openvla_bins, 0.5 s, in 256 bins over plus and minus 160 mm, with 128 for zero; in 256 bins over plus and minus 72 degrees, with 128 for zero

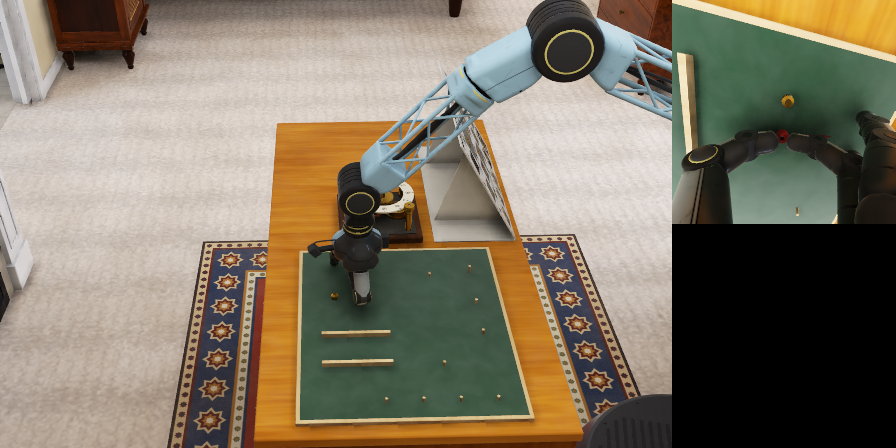R 44 142 1749, 0 75 66, -17 -65 74, 8, tips 0 -19 158, 30 101 173, 0 13 160, -30 100 174. Camera 1205, -1 -79 -61

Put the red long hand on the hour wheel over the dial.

127 116 118 128 128 128 0 128 128 128 128 128 128 128 128 128 128 128 128
